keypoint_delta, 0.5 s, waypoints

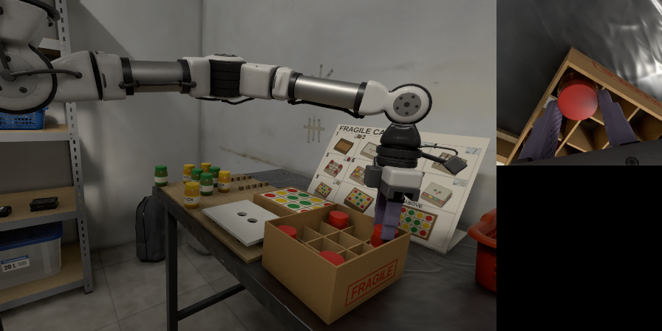R 267 202 434, 0 100 0, -20 0 -98, 40. Base. Camera 302, 1 22 98, 100 -6 0

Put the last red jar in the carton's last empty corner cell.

R499511499498499490503499509
